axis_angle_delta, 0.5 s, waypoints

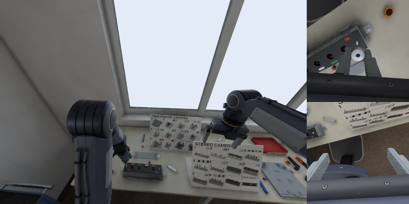R 400 -197 428, 0 0 -100, 0 -100 0, 110. L 345 280 148, 0 0 -100, 43 90 0, 23. Base. Camera 59 21 830, 81 20 -55, 24 -97 0

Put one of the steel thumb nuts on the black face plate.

right position: 0.0 0.1 0.0; rotation: -0.15 -0.99 0.04 0.1
left position: 0.0 -0.2 -3.8; rotation: 0.01 -0.05 -1.00 0.6; gripper: 0.0
base: 0.0 0.0 0.0
